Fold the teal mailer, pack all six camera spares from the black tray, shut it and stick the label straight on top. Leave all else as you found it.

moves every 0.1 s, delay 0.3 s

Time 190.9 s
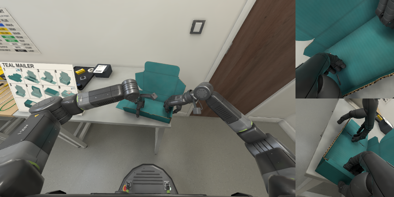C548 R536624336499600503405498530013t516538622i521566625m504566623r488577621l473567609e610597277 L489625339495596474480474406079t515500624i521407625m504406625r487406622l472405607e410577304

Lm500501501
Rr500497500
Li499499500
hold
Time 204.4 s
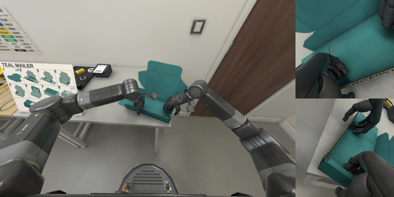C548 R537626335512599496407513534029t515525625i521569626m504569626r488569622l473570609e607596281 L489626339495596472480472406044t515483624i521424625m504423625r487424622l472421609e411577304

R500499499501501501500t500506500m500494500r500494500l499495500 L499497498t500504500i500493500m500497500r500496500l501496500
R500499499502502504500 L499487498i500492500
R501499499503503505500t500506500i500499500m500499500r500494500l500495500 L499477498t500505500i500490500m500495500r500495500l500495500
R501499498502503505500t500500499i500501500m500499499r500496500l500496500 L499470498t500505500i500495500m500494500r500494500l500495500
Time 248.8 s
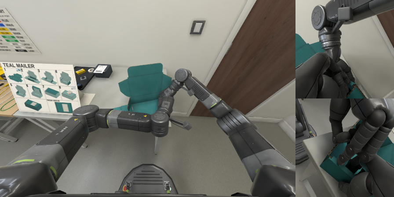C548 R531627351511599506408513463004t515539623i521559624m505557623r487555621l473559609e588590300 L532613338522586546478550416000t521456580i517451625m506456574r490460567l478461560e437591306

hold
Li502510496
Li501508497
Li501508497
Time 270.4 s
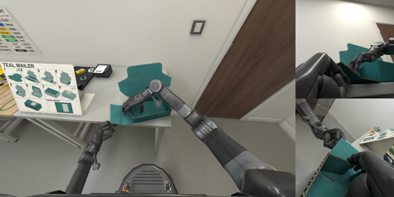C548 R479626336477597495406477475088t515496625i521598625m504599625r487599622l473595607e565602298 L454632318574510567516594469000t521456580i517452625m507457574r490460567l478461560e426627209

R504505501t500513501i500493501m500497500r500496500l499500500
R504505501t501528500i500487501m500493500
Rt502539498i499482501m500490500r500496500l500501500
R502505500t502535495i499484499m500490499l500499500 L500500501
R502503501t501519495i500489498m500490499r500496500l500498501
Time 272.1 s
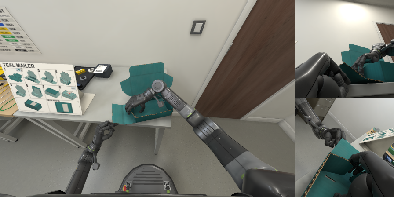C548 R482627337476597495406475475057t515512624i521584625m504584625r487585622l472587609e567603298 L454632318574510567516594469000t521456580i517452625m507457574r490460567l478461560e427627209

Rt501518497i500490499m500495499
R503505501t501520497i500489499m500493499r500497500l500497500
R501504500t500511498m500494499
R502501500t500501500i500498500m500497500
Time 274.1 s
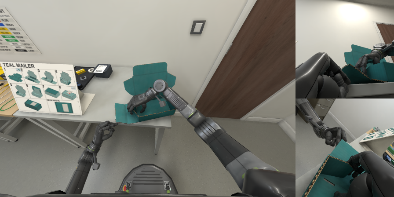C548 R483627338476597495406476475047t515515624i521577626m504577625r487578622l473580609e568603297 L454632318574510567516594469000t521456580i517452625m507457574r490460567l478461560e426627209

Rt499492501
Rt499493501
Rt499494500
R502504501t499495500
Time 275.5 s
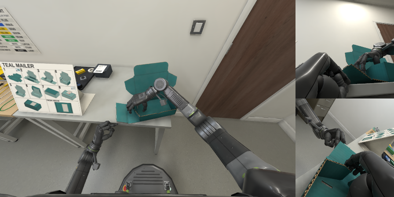C548 R484624338476597495406475475070t515502624i521587626m504587625r487587622l473590609e569602298 L454632318574510567516594469000t521456580i517452625m507457574r490460567l478461560e426627209

R505498503t500492500i500509500m500509500r500510500l500506498
R505499502t500489499i500508500m500512500l500508496
R506500502i500507499r500508500l500507496
R506501501i500504499r500505500l499505497
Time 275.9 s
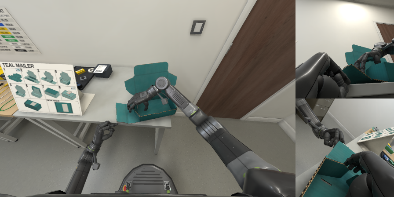C548 R486623339476597495406475476086t515496625i521598626m504596626r487597622l473596606e570602298 L454632318574510567516594469000t521456580i517452625m507457574r490460567l478461560e426627209

R505502501
R503502501
R502503500l500501500
R501504500
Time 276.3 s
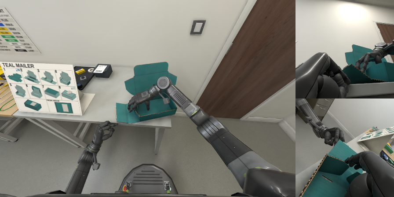C548 R488624339476597495406475476096t515488623i521604625m504605626r487605622l472603603e571601298 L454632318574510567516594469000t521456580i517452625m507457574r490460567l478461560e426627209

R501505500
R501505500
R500505499
hold
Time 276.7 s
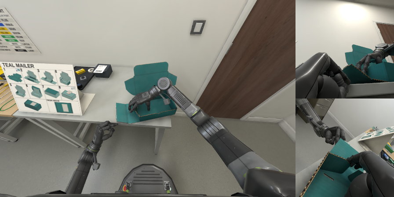C548 R488625340476597495406475476096t515488623i521604625m504605626r487606622l472605602e571602297 L454632318574510567516594469000t521456580i517452625m507457574r490460567l478461560e426627209

R501504500
hold
Rt501504502i500498501m500497500r500498500l500498501
R501504500r500497500
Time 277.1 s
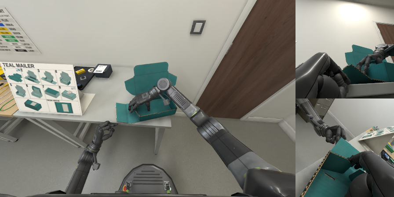C548 R488626340476597496406476476096t515487623i521604625m504605626r487606622l472604602e571602297 L454632318574510567516594469000t521456580i517452625m507457574r490460567l478461560e426627209

Rt500505502i500497501r500498500
Rt500508502i500497501r500497500l500498501
R500504500t500519504i499492502m500496500
Rt501530504i499487502m500493500
Rt501540503i499483502m500490500r500496500l500496502
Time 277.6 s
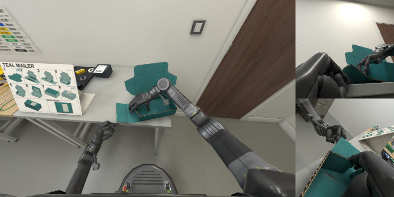C548 R488626340476597496406476476096t515489623i521602625m504603626r487603622l472602603e571602297 L454632318574510567516594469000t521456580i517452625m507457574r490460567l478461560e426627209

Rt501536501i500487501m500492500r500495500
R499506499t502527498i500491500m500495500r500495500l500503499
Rt501509498i500497499l500503499
Rt501513493i500483495m500480498r500493500
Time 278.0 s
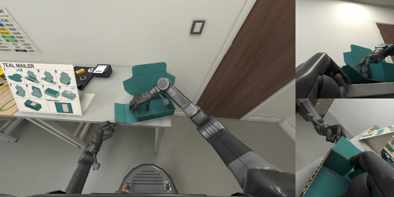C548 R488626340477597496406477476061t515514627i520586628m504594626r487599622l472599605e571602298 L454632318574510567516594469000t521456580i517452625m507457574r490460567l478461560e426627209

Rt499496498i500499498m500490499r500501500l500501500
Rt499484500i501498498m500490500r500483500l500483505
R501500500t499478502i501509500m500503501r500488500l500478506
Rt499488501i501502500m500499501r500487499l500480504
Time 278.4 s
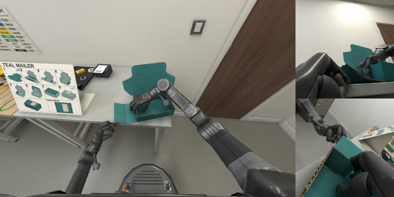C548 R488627340476597495406476476033t516533624i520576627m504586625r487594622l472602604e571603297 L454632318574510567516594469000t521456580i517452625m507457574r490460567l478461560e426627209

Rt499486501i500506500m500505500r500501499l500493501
Rt500480500i500510500m500509500r500509500l500506501
Rt500471499i500515500m500515500r500515500l500514498
Rt500470498l500512497
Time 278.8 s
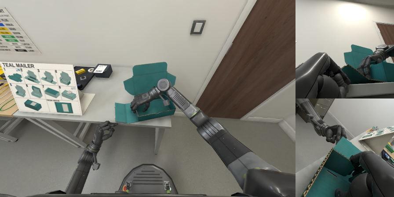C548 R488627340476597495406475476044t515520624i521579625m504579626r487579622l473580609e571603297 L454632318574510567516594469000t521456580i517452625m507457574r490460567l478461560e426627209

Rt500472497l500507497
Rt500477496r500502500
hold
Rt500497499i500499500m500498500r500499500l499502499
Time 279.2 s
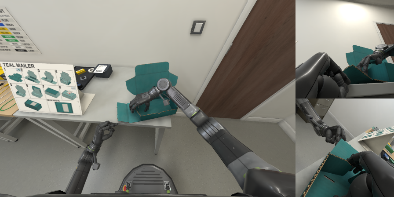C548 R488626340475597496406475476073t515505625i521592625m504592626r487593622l473590609e571602297 L454632318574510567516594469000t521456580i517452625m507457574r490460567l478461560e427627209

R503507501t500507501r500498500
Rt500510502
R501507500t499510501
Rt500508502i500497501
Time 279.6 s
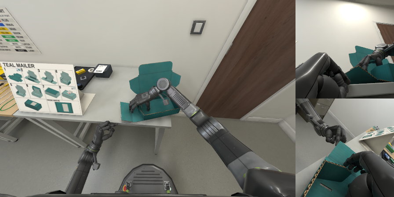C548 R488626340477597496406476475090t515489623i521594625m504594626r487594622l473592608e571602298 L454632318574510567516594469000t521456580i517452625m507457574r490460567l478461560e427627209

Rt500516503i500493501m500497500
Rt500524502i499490500m500495499
Rt500530501i499489499m500494499
Rt501530501i500492500
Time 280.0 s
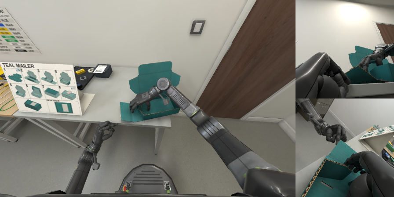C548 R489626340478597496406477476084t515493623i521592626m504592626r487593622l473591609e571602298 L454632318574510567516594469000t521456580i517452625m507457574r490460567l478461560e426627209

Rt500497499i500510500m500505501
Rt500485499l500502499
Rt500480498i500510499m500505500l499503499
Rt500481498
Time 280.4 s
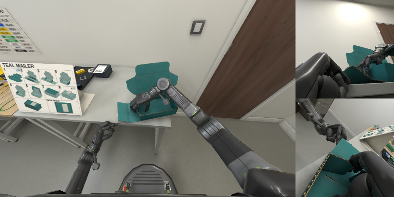C548 R489626340478597496406477476054t515514626i521580625m504586625r487593622l473591609e571602298 L454632318574510567516594469000t521456580i517452625m507457574r490460567l478461560e426627209

Rt500480498
Rt500482497
Rt500484497
Rt500494499i500498500r500498500l500499500
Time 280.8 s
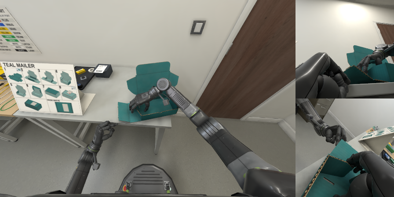C548 R488626340476597496406476475069t515508625i521592625m504592625r487593622l473592608e571602298 L454632318574510567516594469000t521456580i517452625m507457574r490460567l478461560e427627209

R503507501t500506501i500496500m500498500
Rt500516502i500492501m500496500
Rt500522501i500490501m500494500
Rt499503500i500501500m500498500r500498500l499502500
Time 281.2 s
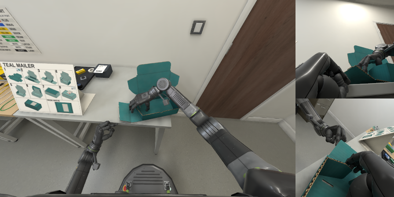C548 R488626340477597496406476475077t515499623i521591625m504592625r487592622l473591609e571602298 L454632318574510567516594469000t521456580i517452625m507457574r490460567l478461560e426627209

hold
R498506499t500495499i500503499m500499500r500496500l499500500
Rl500499500
R500507500t499500500i500497500m500497500l500497500
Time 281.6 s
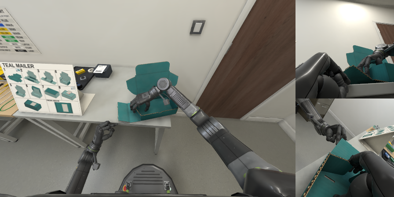C548 R488626340477597496406477476061t515510625i521585626m504588625r487590622l473590609e571602297 L454632318574510567516594469000t521456580i517452625m507457574r490460567l478461560e426627209

Rt500505500m500499500r500497500
Rt500501501m500498500r500498500
Rt500501501
hold
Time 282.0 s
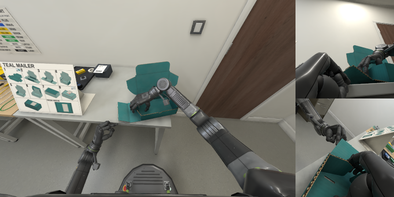C548 R488626340477597496406476476063t515508624i521585625m504586625r487587622l473588609e571602297 L454632318574510567516594469000t521456580i517452625m507457574r490460567l478461560e426627209

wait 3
R500507499499500502500r500498500l500498500 L502498502502501502500
R500507499499500503500t500507500i500496500m500498500r500496500l500496500 L504497502504501503500
Rt501518499i500491500m500495500 L505495503505501505500
R500507500499500503500t501522497i500489499m500494499r500496500l500496500 L506495503505501505500
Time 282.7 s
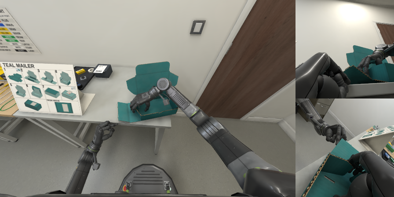C548 R488626340477597496406477476061t515509624i521585625m504585625r487585622l472587609e571602298 L454632318574510567516594469000t521456580i517452625m507457574r490460567l478461560e426627209

R499507499498500503500t502533493i500484498m500490499 L506494504506501505500
R499504499499500504500t502528492i500483497m500488498r500496500l500496500 L506495504506500505500
R500501500499500503500t501512497i500490498m500492499 L507496503504500504500
Rt498478506i500508502m500501501r500496500l500496500 L507496503503501503500
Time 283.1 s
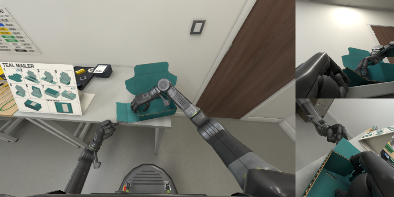C548 R488628340475597495406474476029t516531621i521572624m504577624r488580622l473582609e571603296 L456630319574510566509597476000t521456580i517452625m507457574r490460567l478461560e426628212

R501499500499500502500 L507497504
R501499500500500502500t498482505i500507502m500502502r500496500l500496500 L506498505
R502502500500500502500t499488502 L506499505
Rt499493501i500497500m500498500l500497500 L506498506
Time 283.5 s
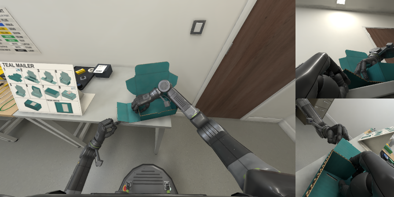C548 R488628340472596494407471476021t516534622i521569625m504572624r488576622l473578609e571604296 L458628320574510566504598481000t521456580i517452625m507457574r490460567l478461560e426628213

R502504501499500501500t500498501r500497500 L506499506
R502504501499500501500t500505499i500496499m500498499r500496500l500496500 L506499506
R501504500499500502500t501512497i500493498m500496499 L505499505
R500504499t501520494i500489497m500494498r500496500l500496500 L503499504
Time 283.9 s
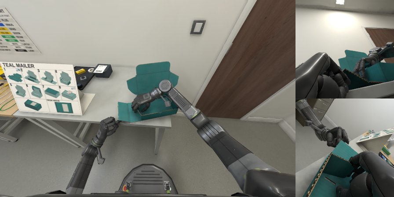C548 R488627340469595494408469476029t516528623i521571625m504572626r488573622l473574609e571604295 L460628322574510566504598481000t521456580i517452625m507457574r490460567l478461560e426629215

R500503499500500502500t502525490i500486496m500492498 L501499502
R500500500500500502500t502519492i500488497m500493498r500496500l500496500
Rt501510496m500495499r500496500l500496500
R501499500499500502500t501510496i499489497m500495499r500495500l500496500
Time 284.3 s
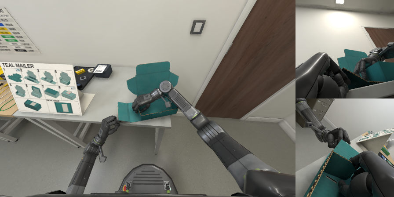C548 R488629339467594493409467476001t517547618i521560623m504566623r488568622l473570609e571605294 L462628324574510566504598481000t521456580i517452625m507457574r490460567l478461560e427629216

R501500500t501509496i499490497m500496499r500497500
R501501500500501502500t502512495i499488496m501494499r500496500l500496500
Rt502511495m501495499
R501501500500500501500t502514493i500487495m500494498r500497500l500497500
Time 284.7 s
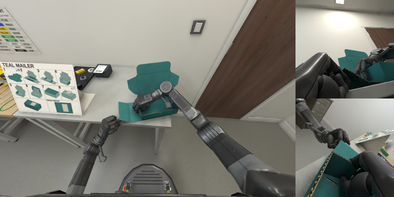C548 R488629340465593492410464477000t516548618i521560624m504563624r488563622l473565609e571606294 L462628324574510566504598481000t521456580i517452625m507457574r490460567l478461560e427629217

R501502500499500501500t502515492i500486494m500493497
R501502500499500502500t502516491i499485494m500492497r500498500
hold
hold
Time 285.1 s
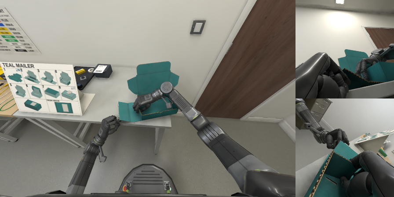C548 R488629340463593493410463477000t517549619i522559624m504562624r488560622l473562609e572606293 L462628324574510566504598481000t521456580i517452625m507457574r490460567l478461560e427629217

hold
Rt503515492
hold
Rt503514493i500486495
hold
Rt503513494l499500500
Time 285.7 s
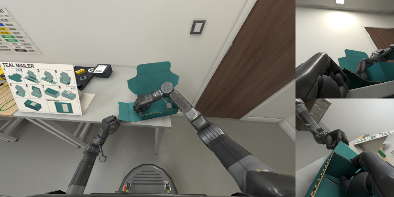C548 R488629340462592492411462477000t517548619i521559624m504562624r488558622l473562609e572607293 L462628324574510566504598481000t521456580i517452625m507457574r490460567l478461560e427629217

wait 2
R501502500500500497500t501507497i499491497m500495498
R501502500501500493500t501504499i500494498m500497499
R501502500502500490500t500502500i500498500m500499500
R501503500503500489500t500500499i501500500m500501500r500501500l500501500
R502502500503500488500t500499500i500501500r500502500l500502500
R502502501503500488500t500500499i500499499m500499499r500500499l500501500
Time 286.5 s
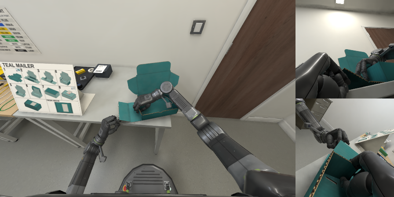C548 R488629340468594493408467477000t516548620i521560624m503562624r488558622l472562609e571605295 L462628324574510566504598481000t521456580i517452625m507457574r490460567l478461560e427629217

R502501501503500488500i499499499m500500499r500501500
R503501501503500488500t500497500i500501499m500502500r500503500l500503500
R504501501503500487500t500483503i500509500m501510500r500512500l500510500
R505501501503500487500t499485504i500506501m501506501r500507500l500505500
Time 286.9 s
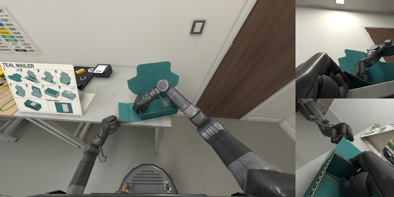C548 R489629340482598497405482476001t516547619i521562624m503563624r488559621l472563609e571601298 L462628324574510566504598481000t521456580i517452624m507457574r490460567l478461560e427629217

R505501501502500489500t499483504i499512501m501510501r500509500l500508500
R505501501502500492500t499490502m500507501r500503500l500503500
R506502501501500495500t500487501i499515500m500512500r500508500l500508500
R506502501501500496500t500494501i499511501m500508501r500502500l500503500
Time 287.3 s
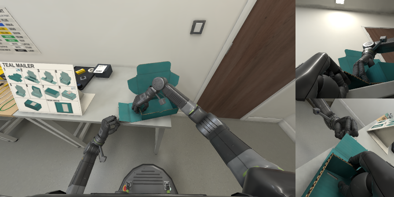C548 R491629341498600501403499475022t516533622i521569624m504571625r487569622l472570609e569597301 L462628324574510566504598481000t521456580i517452624m507457574r490460567l478461560e427629217

R507502501t500491501i500516501m500512501r500506500l500507500
R507502501l500504500
R507503501500500498500t500490500i500518499m500513500r500509500l501507500
R507503501t500496500i500513499m500508500r500503500l500503500
